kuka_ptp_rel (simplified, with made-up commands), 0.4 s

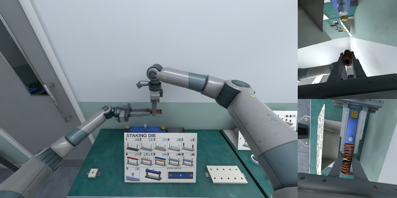R joints 93 17 -84 86 -88 96 -21, 647 -36 1125, 0 0 -100, 100 -1 0, 30. L joints 48 32 -48 87 135 -53 -76, 647 1 1127, 0 -100 0, 100 0 -1, 30. Torso joints 808. Base. Camera 147 0 1553, 84 -1 -55, -1 -100 0

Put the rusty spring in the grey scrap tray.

R: PTP_REL {A1 0.08, A2 0.06, A3 0.01, A4 -0.16, A5 0.08, A6 0.17, A7 -0.29}
R: GRIP(25.3)
L: PTP_REL {A1 0.06, A2 -0.02, A3 0.03, A4 -0.11, A5 -0.15, A6 -0.11, A7 -0.28}
L: GRIP(58.1)
